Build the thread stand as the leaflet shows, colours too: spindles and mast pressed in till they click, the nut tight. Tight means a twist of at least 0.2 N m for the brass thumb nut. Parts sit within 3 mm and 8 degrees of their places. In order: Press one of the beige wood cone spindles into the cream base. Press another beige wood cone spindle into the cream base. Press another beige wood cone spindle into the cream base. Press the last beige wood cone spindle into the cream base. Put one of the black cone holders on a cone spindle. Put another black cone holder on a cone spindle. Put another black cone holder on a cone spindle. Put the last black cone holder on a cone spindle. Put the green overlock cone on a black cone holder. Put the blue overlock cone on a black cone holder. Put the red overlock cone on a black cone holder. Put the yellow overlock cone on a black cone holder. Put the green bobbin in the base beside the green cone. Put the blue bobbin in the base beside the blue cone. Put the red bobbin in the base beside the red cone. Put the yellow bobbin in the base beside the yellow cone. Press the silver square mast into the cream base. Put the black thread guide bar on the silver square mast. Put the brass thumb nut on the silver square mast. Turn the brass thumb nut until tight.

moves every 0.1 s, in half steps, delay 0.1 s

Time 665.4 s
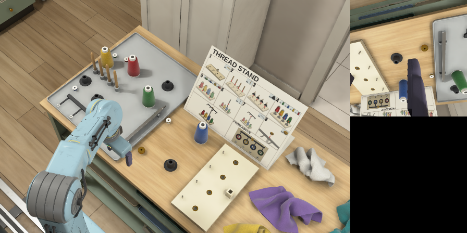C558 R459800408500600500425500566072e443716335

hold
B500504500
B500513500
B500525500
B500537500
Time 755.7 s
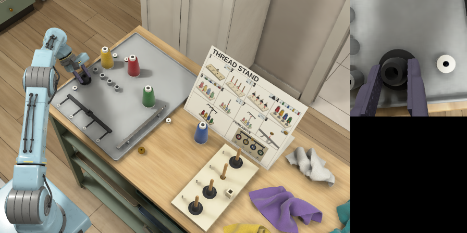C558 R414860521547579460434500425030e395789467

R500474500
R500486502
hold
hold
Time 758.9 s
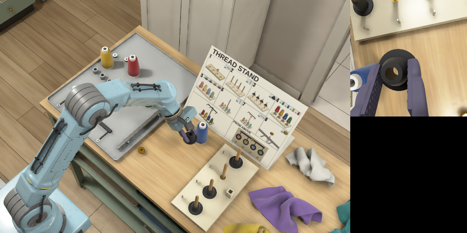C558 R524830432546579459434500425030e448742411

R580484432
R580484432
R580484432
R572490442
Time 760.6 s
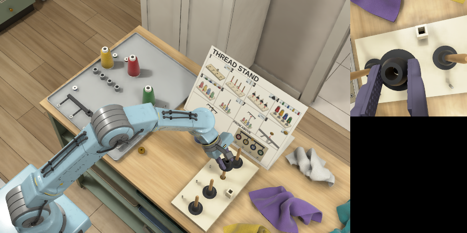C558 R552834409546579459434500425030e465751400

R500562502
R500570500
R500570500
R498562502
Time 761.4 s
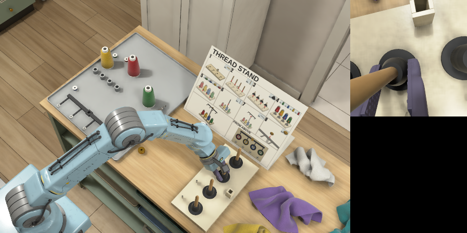C558 R552858409546579459434500425030e472763407

hold
hold
R500504502500500500516
hold
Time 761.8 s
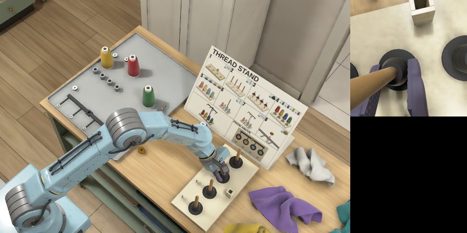C558 R552859409547579459434500425031e473764406

R500502500
hold
R500486498
R497460496
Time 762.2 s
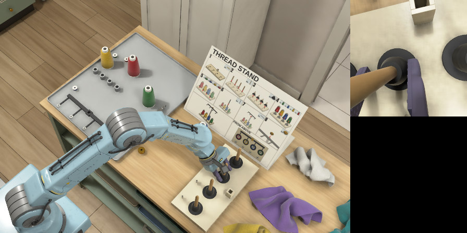C558 R552859409547579459434500425046e473764406

R497430496
R498406498
R490402512502502502500
R473408533503504504500
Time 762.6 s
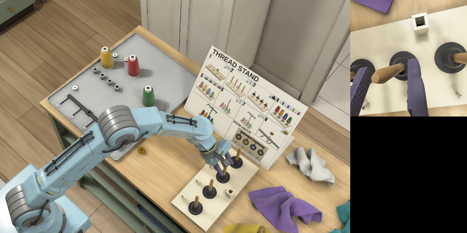C558 R552842409547579460434501425046e469756403

R454434554503504506500
R441466570505506507500
R432488580507508507500
R429498585507508507500
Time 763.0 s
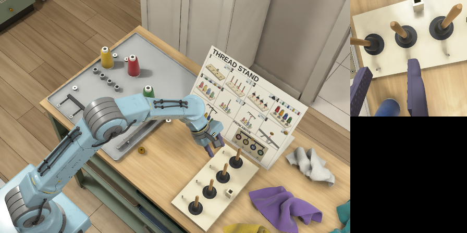C558 R541830422542582461431500428046e460748404

R427500585505508507500
R427502585507508507500
R431502584507508507500
R430502580507508507500e482504527
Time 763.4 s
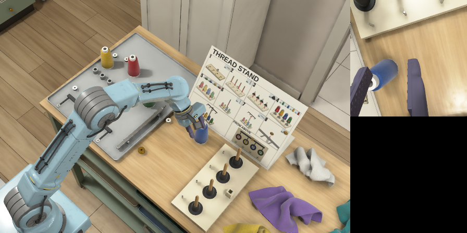C558 R525830441535586463427501432046e454746412

R430502582507506507500
R430502582507506507500
R429502585507508507500
R428502583507508507500
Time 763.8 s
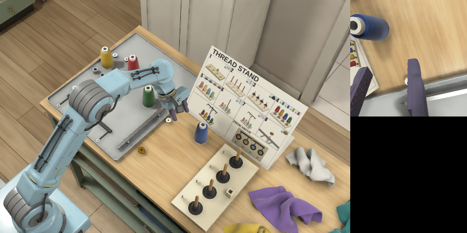C558 R509831459529590466423500436046e449747418

R428500583507508507500
R430500582507508507500
R431502584507506507500
R432504582509506507500
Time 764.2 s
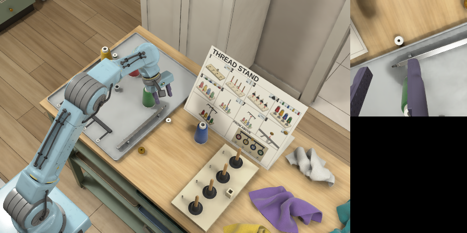C558 R493831477522593470420500441046e444750427

R436504577509506505500
R446508566507506505500
R463514545505504503500
R483524519
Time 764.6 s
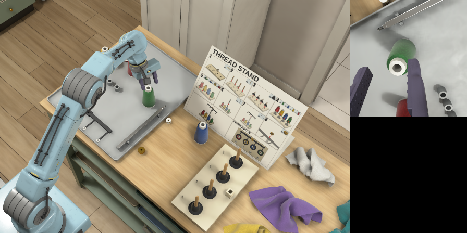C558 R480832493518595474417500444046e440755435

R495522505
hold
R500502500
hold
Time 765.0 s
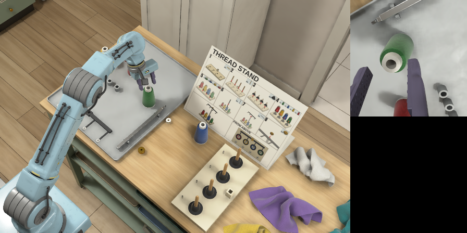C558 R479835494517595475417500444046e440757437

hold
R500518500500500500512
R500538500
R502544500
R504538499
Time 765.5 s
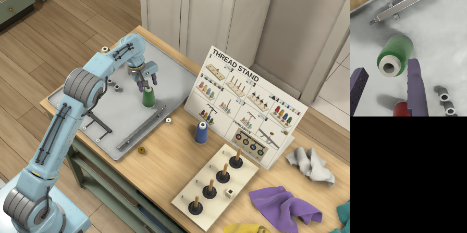C558 R479840494517595474417500444057e440759438

R502528500
R502520502
hold
hold
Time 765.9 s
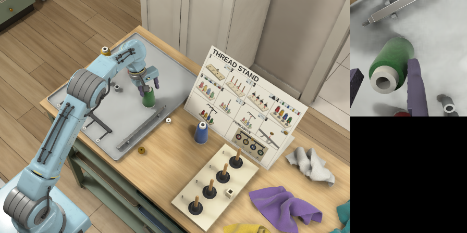C558 R479846494517595474417500444058e442761440

R500500500
hold
R500500500500500500460
R500500500500500500460
R500500500500500500460
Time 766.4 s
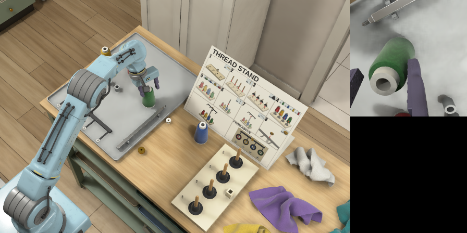C558 R479846494517595475417500444058e442762440

R500500500500500500460
R500500500500500500490
R500500500500500500490
R500498500500500500490
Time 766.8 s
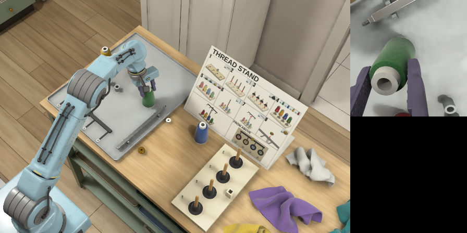C558 R479846494517595475417500444042e442762440

R500482500
R500464500
R500462500
R498472500
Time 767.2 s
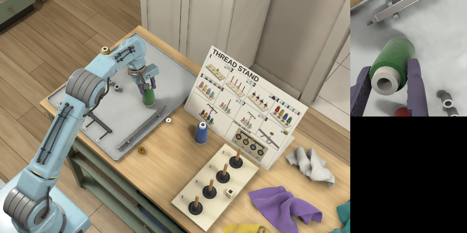C558 R479841494517595475417500444042e441760439

R500486500
hold
R500500500
hold
R500498498
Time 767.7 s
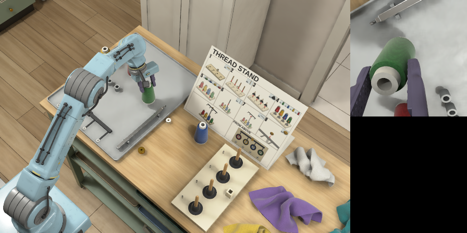C558 R479839494517595475417500444042e440759438

R507488481
R516478461
R526474435e514460451
R533474416
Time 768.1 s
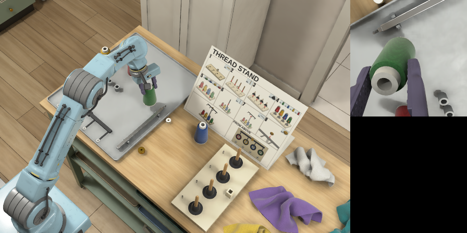C558 R481836488517595475417500444042e441755435

R536474407
R535474405
R536476407
R536476407
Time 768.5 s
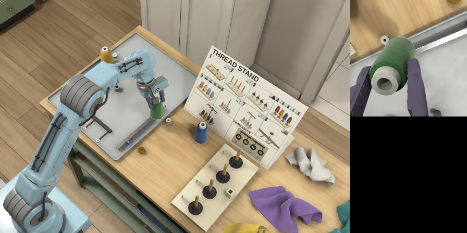C558 R490831468517595475417500444042e443745421

R536476407
R536476409
R538474409
R538474407
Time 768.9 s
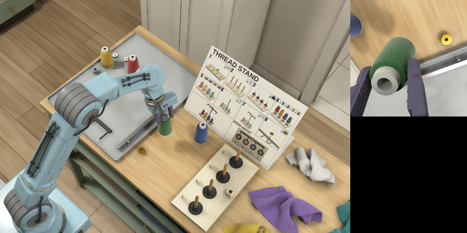C558 R498825447517595475417500444042e443737408

R537474405
R536474407
R534474407
R534474407
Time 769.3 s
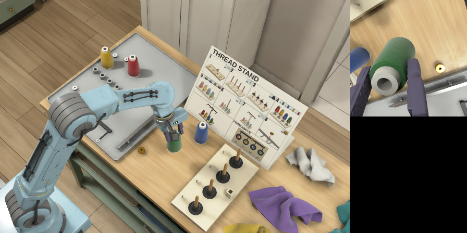C558 R506820427517595475417500444042e442732396

R536474407
R538476407
R535478405
R534476407
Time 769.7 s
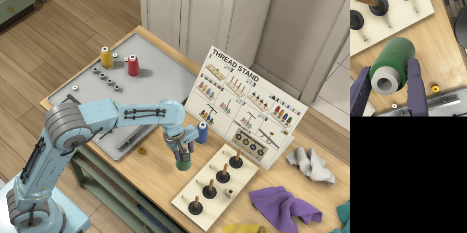C558 R514814406517595475417500444042e441729386

R534476409
R534480409
R530486420
R524494435
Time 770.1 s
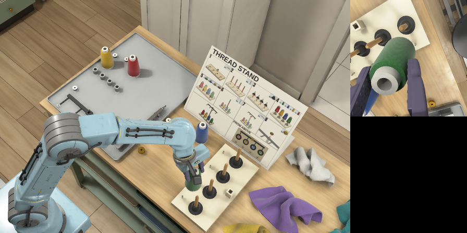C558 R521810386517595475417500444042e441728378

R514508463
R506518489
R500514500
hold
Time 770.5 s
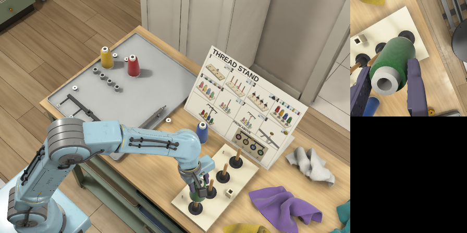C558 R524812379517595475417500444042e443728375

hold
hold
R502520500
R502544500498500502500
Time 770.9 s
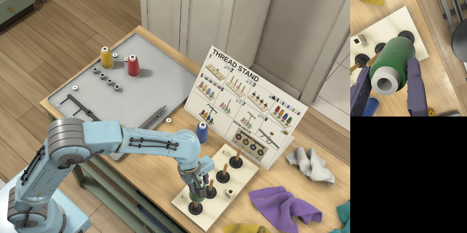C558 R524812379518595475417500444042e443728376

R502568502
R500576502
R498574500
R498570500
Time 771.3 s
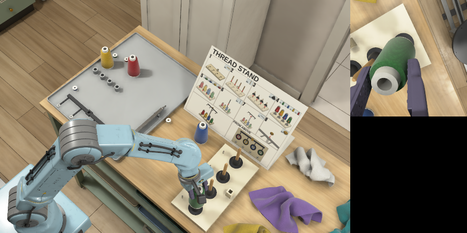C558 R524827379516595474417499444042e449732377

R500558500
R500546500
R500534500
R498526500
